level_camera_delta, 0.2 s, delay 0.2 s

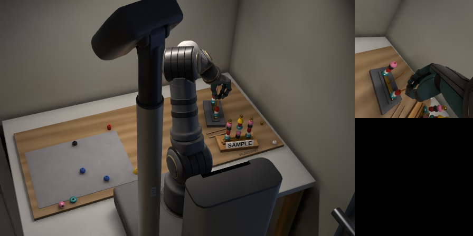R 195 1023 1264, -1 100 1, 87 1 49, 10, tips 13 29 104, 20 51 105, 6 52 105. Base. Camera 1160, 3 67 74, 100 -5 0

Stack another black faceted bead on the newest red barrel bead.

R499536501500500500490t501511497i499495499m500494497 B500500500
